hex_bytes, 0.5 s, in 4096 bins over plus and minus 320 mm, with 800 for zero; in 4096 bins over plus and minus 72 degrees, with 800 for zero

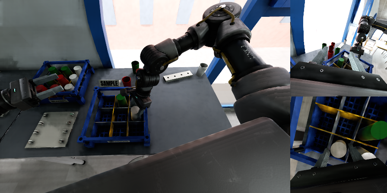R -50 505 275, -28 94 -18, -53 0 85, 60. L -338 309 286, 80 7 60, 60 0 -80, 68. Base. Head -17 54. Camera 1451, 0 81 58, 100 0 0

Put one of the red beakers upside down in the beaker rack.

74B8DC64E70E85298E4ED80080080080080080060A800800800800800
